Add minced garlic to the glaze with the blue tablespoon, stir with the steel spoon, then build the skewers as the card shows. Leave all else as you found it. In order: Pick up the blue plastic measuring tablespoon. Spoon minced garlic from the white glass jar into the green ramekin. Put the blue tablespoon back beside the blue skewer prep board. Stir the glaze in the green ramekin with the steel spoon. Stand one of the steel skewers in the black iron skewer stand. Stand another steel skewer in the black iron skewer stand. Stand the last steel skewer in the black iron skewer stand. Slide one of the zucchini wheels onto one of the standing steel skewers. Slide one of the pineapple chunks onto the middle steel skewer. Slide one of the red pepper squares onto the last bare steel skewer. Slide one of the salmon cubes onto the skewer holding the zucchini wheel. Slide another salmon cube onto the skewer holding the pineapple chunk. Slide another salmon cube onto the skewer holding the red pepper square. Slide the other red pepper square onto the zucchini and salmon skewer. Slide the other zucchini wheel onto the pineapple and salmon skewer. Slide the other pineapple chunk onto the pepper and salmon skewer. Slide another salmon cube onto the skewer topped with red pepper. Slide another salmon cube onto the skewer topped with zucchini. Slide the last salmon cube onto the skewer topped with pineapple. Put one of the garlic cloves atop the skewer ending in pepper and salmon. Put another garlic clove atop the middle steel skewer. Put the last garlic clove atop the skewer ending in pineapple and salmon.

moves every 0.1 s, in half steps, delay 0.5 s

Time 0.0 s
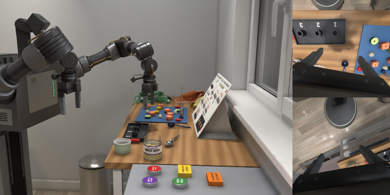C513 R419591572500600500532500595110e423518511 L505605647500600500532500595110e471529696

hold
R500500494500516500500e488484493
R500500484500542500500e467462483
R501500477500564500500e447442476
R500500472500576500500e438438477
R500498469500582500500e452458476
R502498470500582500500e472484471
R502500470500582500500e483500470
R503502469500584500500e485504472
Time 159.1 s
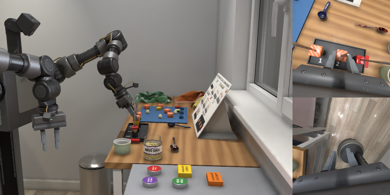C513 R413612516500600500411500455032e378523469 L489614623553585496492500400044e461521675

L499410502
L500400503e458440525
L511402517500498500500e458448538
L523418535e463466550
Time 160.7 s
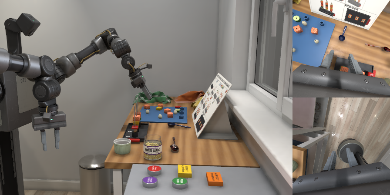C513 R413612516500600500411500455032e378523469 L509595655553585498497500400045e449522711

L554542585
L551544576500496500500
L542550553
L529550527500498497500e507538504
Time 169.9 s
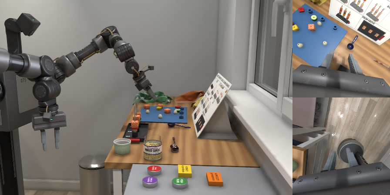C513 R413612516500600500411500455032e378523469 L514597662555582516527501404045e452516700

L549520606501482496496e500550534
L548520605501482496500e501548527
L548520605501482496500e503548521
L549518604501482496500e505542512
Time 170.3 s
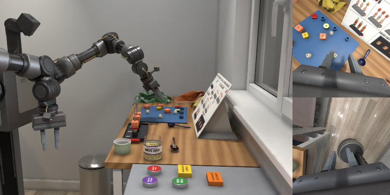C513 R413612516500600500411500455032e378523469 L525602687554580525541501409047e451528714

L549518604502480494500e510544503
L548520605502480494500e519542493
L546522604501482496500
L548526598501484496500
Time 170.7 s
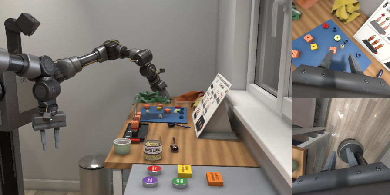C513 R413612516500600500411500455032e378523469 L535606709551579533553501415044e451538720

L542538574503488497500e529552462
L531546544
L516534518501498498500
hold
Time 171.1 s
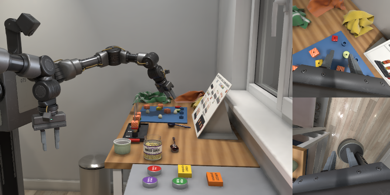C513 R413612516500600500411500455032e378523469 L545611731548578541564501423044e454546718

L503498497
hold
hold
hold
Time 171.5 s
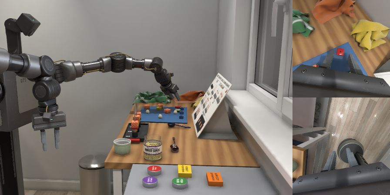C513 R413612516500600500411500455032e378523469 L552619745546577545569501428044e460555712

hold
L506522505
L514544509498498499500
L514556512
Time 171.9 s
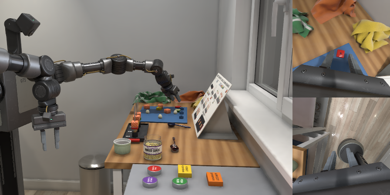C513 R413612516500600500411500455032e378523469 L552619745546576545569500428044e460555712

L514546509
L506526508
hold
hold
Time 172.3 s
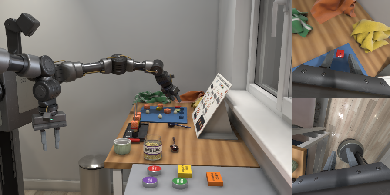C513 R413612516500600500411500455032e378523469 L553622746546576545570500428044e461559709

L498498499500500500482
L500500500
hold
hold
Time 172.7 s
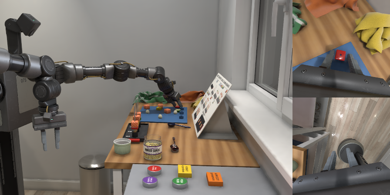C513 R413612516500600500411500455032e378523469 L555630748546577545570500429044e464565705

L498496499
L493472489500502500495
L485446474500506500500
L467444449500512500500
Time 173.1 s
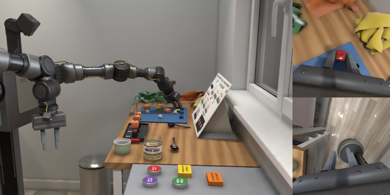C513 R413612516500600500411500455032e378523469 L555630748546577545570499429030e464565705

L454454425500518500500
L445460410500522500500
L445462407499522502500
L445464407499522502500
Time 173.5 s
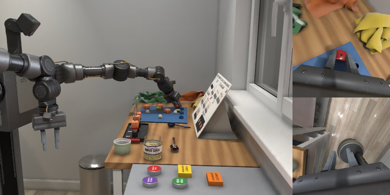C513 R413612516500600500411500455032e378523469 L554626746547576545569500428030e461559710

L443462406499522502500
L443464406499522502500
L442464404500522503500
L442464404500522503500e494466498
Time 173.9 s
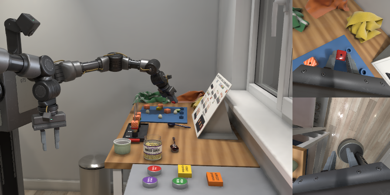C513 R413612516500600500411500455032e378523469 L545617731552576539560500420030e451551724

L445464404499522502500e495450491
L443464406499522502500e497442482
L442464404500522503500e499442476
L442464404500522503500e502442470
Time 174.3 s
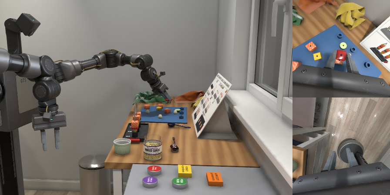C513 R413612516500600500411500455032e378523470 L533609712558576530546499411030e447547729

L443464406499522502500e500436463
L442464404499522502500e498434459
L442466404500522503500e499432452
L442468404500522503500e501440449
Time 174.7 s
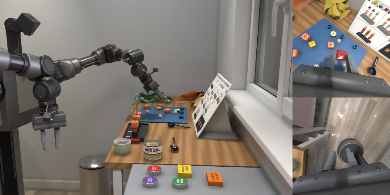C513 R413612516500600500411500455032e378523470 L521601692562576520532500405030e445537726

L440470403500522503500e504448446
L439474402500522500500e502444439
L440480403500522500500e495434431
L449484415499518502500e495446438
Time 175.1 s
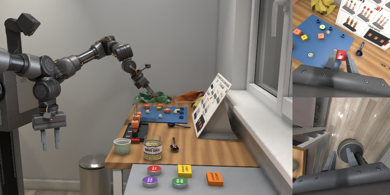C513 R413612516500600500411500455032e378523470 L510594673564576510516500401030e445523718

L457490433500514503500e499466452
L475496461e502484473
L493500486500504500500e501494490
hold
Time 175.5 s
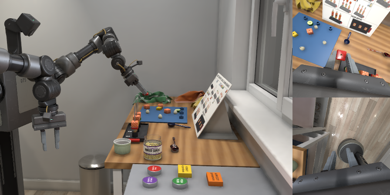C513 R413612516500600500411500455032e378523470 L497588653565576501501500400030e445511706

hold
hold
hold
L498510499
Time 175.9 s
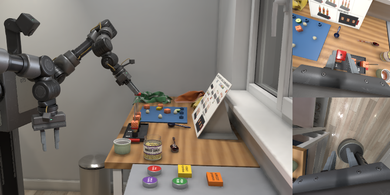C513 R413612516500600500411500455032e378523470 L490586642564576495493500400030e445506699

L499522502
L499530502
L500530500
L500540500
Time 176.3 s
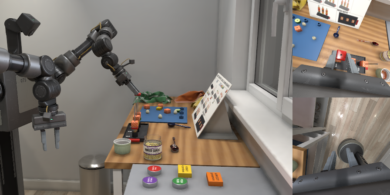C513 R413612516500600500411500455032e378523469 L490586642564576495492500400030e445506699

L500554500
L500568500
L500572500e533538476
L498558499
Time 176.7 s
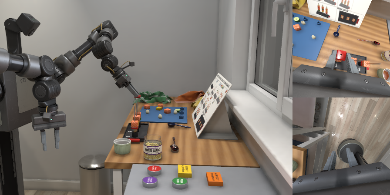C513 R413612516500600500411500455032e378523469 L490590642564576495492500400030e447508698

L498534499
L497514500
L499504502
hold
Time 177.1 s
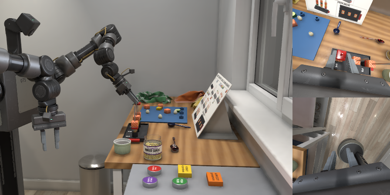C513 R413612516500600500411500455032e378523469 L490600642564576495492500400030e452514695

hold
hold
hold
hold
